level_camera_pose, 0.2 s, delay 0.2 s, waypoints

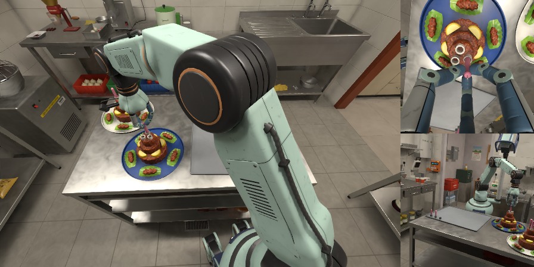R -221 445 405, 0 100 0, 5 0 100, 8, tips 0 -12 146, 11 6 147, -10 5 147. Base. Head -20 52. Camera 1497, 0 78 62, 100 0 0
R445611351500600500505500600008t500500500i500500500m500500500 B500500500 E500500

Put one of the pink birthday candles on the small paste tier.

R445613351500600500505500600000t500504498i495497497m506498497 E499500
